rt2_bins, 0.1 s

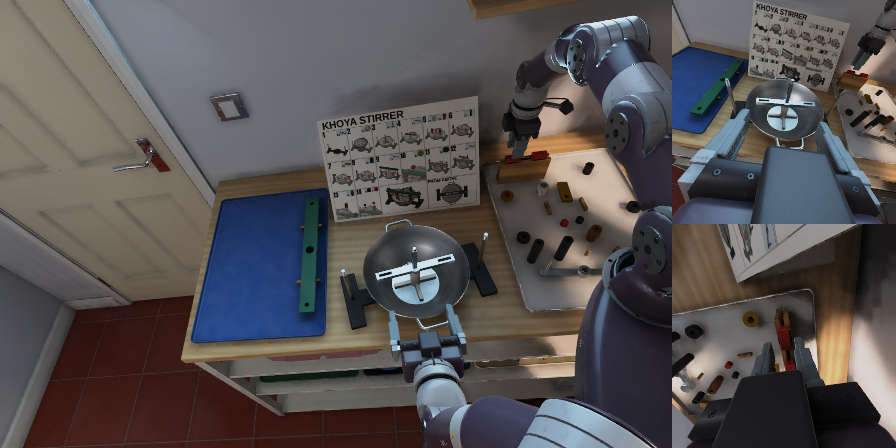R 215 -687 133, 0 0 -100, 29 -96 0, 30. L 381 -131 228, 29 -87 -40, -95 -32 0, 94. Base. Camera 338 150 937, 30 -52 -80, -95 -27 -18

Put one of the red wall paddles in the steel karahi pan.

0 128 128 125 128 128 128 173 128 128 128 128 128 128 0 128 128 128
